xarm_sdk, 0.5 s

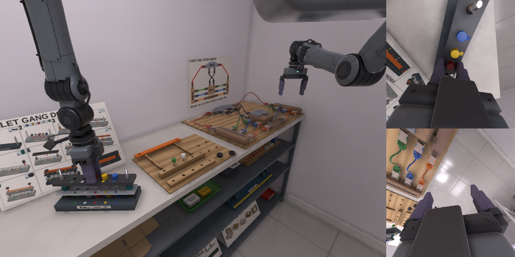R 590 -188 258, 0 0 -100, 0 -100 0, 94. L 67 609 109, 0 0 -100, -98 -19 0, 32. Base. Camera -407 239 490, 91 8 -40, 8 -100 -2
right.set_servo_cartesian([589.9, -187.9, 258.5, -180.0, 0.0, 0.0])
right.set_gripper_position(850)
left.set_servo_cartesian([67.2, 609.1, 109.4, -180.0, 0.0, -79.0])
left.set_gripper_position(293)
base.move(0.0, 0.0, 0.0)

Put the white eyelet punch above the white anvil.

left.set_servo_cartesian([81.4, 589.9, 162.3, -179.9, 0.0, -79.0])
base.move(-0.1, 0.1, 0.0)
